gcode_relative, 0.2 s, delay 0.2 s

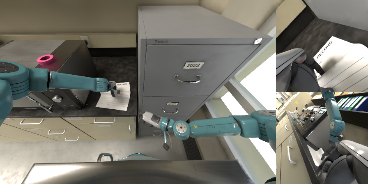R 328 -18 933, 30 48 -82, 44 69 57, 0, tips 21 44 81, 17 48 125, 6 43 75. L 545 165 915, 1 0 -100, -100 4 -1, 19, tips 15 -21 124, 16 -66 124, 6 -44 73. Camera 115 -1 1450, 63 -1 -78, -2 -100 0

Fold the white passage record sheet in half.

T2 G91 G1 X0.2 Y-0.3 Z1.1 A0.0 B0.0 C0.0 S0.0
T2 M100 (thumb) 0.9 -2.9 0.5
T2 M100 (index) 0.6 3.0 -0.2
T2 M100 (middle) 0.0 0.0 -1.3
